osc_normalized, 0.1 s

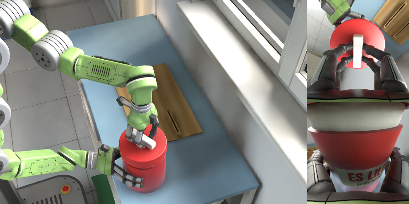R 430 -245 86, 93 -36 -11, -37 -93 0, 126, tips 18 -79 143, 18 76 145, -18 75 145, -18 -79 144. L 441 -249 229, 0 1 -100, 85 52 0, 15, tips 18 15 147, 18 -17 146, -18 -17 147, -18 14 146. Base. Camera 213 -939 1169, 25 64 -73, 93 -37 -1

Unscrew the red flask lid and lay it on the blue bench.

[0.000, 0.000, 0.000, 0.000, 0.000, 0.000, -0.97, 0.000, 0.000, 0.000, 0.000, 0.000, 0.000, 0.000, 0.000, 0.000, 0.000, 0.000, 0.000, 0.000, 0.000, 0.000, 0.000, 0.000, 0.000, 0.99, 0.000, 0.000, 0.000, 0.000, 0.000, 0.000, 0.000, 0.000, 0.000, 0.000, 0.000, 0.000, 0.000, 0.000, 0.000]
